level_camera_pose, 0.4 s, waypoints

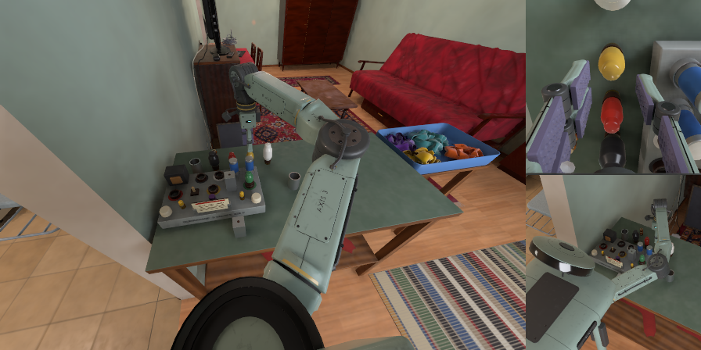R -56 413 583, 0 100 0, 18 0 -98, 42. Base. Camera 530, 0 71 70, 100 0 0
R486603396500600500518500402042 B500500500

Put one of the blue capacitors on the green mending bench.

R478594381500600500518500402042
